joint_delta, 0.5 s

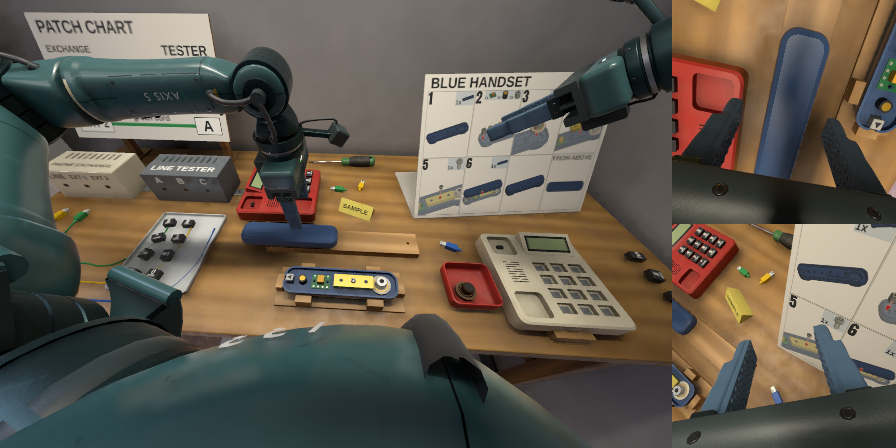R joints 116 47 -100 97 122 -55 -18, 524 -97 240, 30 63 -71, 90 -43 0, 50. L joints 108 58 -97 126 -80 87 -6, 367 202 103, 7 -5 -100, -96 -29 -5, 68. Torso joints 290. Base. Head 21 48. Camera 103 28 397, 63 24 -74, 35 -94 0

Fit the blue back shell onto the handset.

R501500500502499500503500 L476533479516480520481500 B500500500
